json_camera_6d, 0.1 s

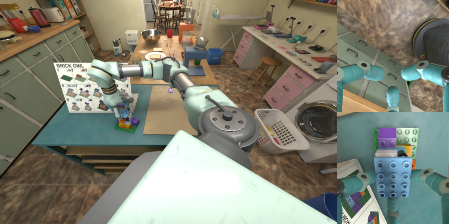R -259 1 608, -3 64 77, -70 53 -47, 47, tips 0 -34 146, 30 18 147, -21 13 147. L -522 388 118, 0 64 77, 41 -70 59, 27, tips 0 22 133, 18 -11 133, -18 -10 133. Base. Head -54 50. Camera 1434, 0 -64 -77
{"right": {"position": [-0.259, 0.001, 0.608], "rotation": [0.712, 0.554, -0.431, -0.701, 0.534, -0.472], "gripper": 0.047, "thumb": [0.000, -0.034, 0.146], "index": [0.030, 0.018, 0.147], "middle": [-0.021, 0.013, 0.147]}, "left": {"position": [-0.522, 0.388, 0.118], "rotation": [-0.914, -0.311, 0.262, 0.406, -0.700, 0.588], "gripper": 0.027, "thumb": [0.000, 0.022, 0.133], "index": [0.018, -0.011, 0.133], "middle": [-0.018, -0.010, 0.133]}, "base": [0.000, 0.000, 0.000], "head": [-0.941, 0.873]}

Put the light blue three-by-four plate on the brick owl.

{"right": {"position": [-0.259, 0.002, 0.609], "rotation": [0.712, 0.555, -0.429, -0.701, 0.534, -0.472], "gripper": 0.032, "thumb": [0.000, -0.031, 0.145], "index": [0.027, 0.014, 0.146], "middle": [-0.022, 0.013, 0.147]}, "left": {"position": [-0.522, 0.389, 0.118], "rotation": [-0.914, -0.311, 0.262, 0.406, -0.699, 0.588], "gripper": 0.027, "thumb": [0.000, 0.022, 0.133], "index": [0.018, -0.010, 0.133], "middle": [-0.018, -0.011, 0.132]}, "base": [0.000, 0.000, 0.000], "head": [-0.941, 0.873]}
